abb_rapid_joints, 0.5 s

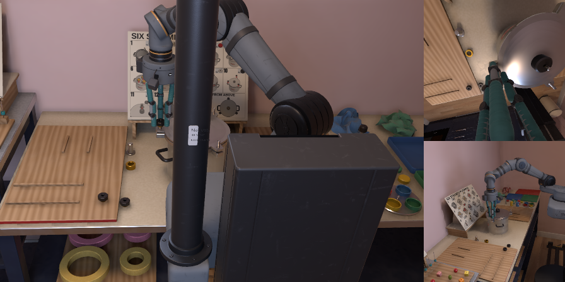R joints 34 -72 51 65 -21 75 -12, 559 206 192, 0 0 -100, 49 -87 0, 28. Torso joints 809. Base. Camera -600 219 864, 83 -12 -54, -11 -99 7
MoveAbsJ [33.5,-72.0,51.2,65.2,-20.9,74.9,-11.9], vmax, fine, tool0;
g_MoveTo 27.9;
Set_torso [809.3];
Set_base [0.0,0.0,0.0];

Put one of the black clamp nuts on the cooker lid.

MoveAbsJ [34.0,-72.5,51.5,65.5,-20.6,74.1,-11.5], vmax, fine, tool0;
g_MoveTo 23.4;
Set_base [0.0,0.2,0.0];
